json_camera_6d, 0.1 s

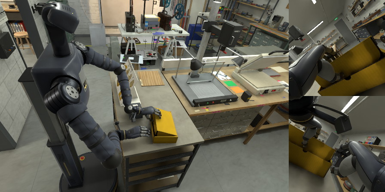R 8 257 1098, 73 38 58, 66 -61 -43, 36, tips 15 22 124, 21 72 125, 4 73 125, -12 73 122, -27 75 110. L 88 173 1205, 57 61 54, -82 47 33, 48, tips 15 -16 124, 22 -78 126, 4 -79 126, -13 -77 121, -28 -75 110. Base. Camera 1860, 8 -77 -63
{"right": {"position": [0.008, 0.257, 1.098], "rotation": [-0.191, -0.694, 0.694, 0.660, -0.614, -0.433], "gripper": 0.036, "thumb": [0.015, 0.022, 0.124], "index": [0.021, 0.072, 0.125], "middle": [0.004, 0.073, 0.125], "ring": [-0.012, 0.073, 0.122], "little": [-0.027, 0.075, 0.110]}, "left": {"position": [0.088, 0.173, 1.205], "rotation": [0.052, 0.634, -0.772, -0.819, 0.469, 0.330], "gripper": 0.048, "thumb": [0.015, -0.016, 0.124], "index": [0.022, -0.078, 0.126], "middle": [0.004, -0.079, 0.126], "ring": [-0.013, -0.077, 0.121], "little": [-0.028, -0.075, 0.110]}, "base": [0.000, 0.000, 0.000]}

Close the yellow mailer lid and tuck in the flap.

{"right": {"position": [0.008, 0.257, 1.097], "rotation": [-0.191, -0.695, 0.694, 0.660, -0.614, -0.433], "gripper": 0.036, "thumb": [0.015, 0.022, 0.124], "index": [0.021, 0.072, 0.125], "middle": [0.004, 0.073, 0.126], "ring": [-0.012, 0.073, 0.122], "little": [-0.027, 0.075, 0.110]}, "left": {"position": [0.088, 0.175, 1.208], "rotation": [0.052, 0.634, -0.772, -0.814, 0.474, 0.335], "gripper": 0.033, "thumb": [0.015, -0.023, 0.123], "index": [0.021, -0.074, 0.125], "middle": [0.004, -0.077, 0.125], "ring": [-0.013, -0.076, 0.121], "little": [-0.028, -0.075, 0.110]}, "base": [0.000, 0.000, 0.000]}
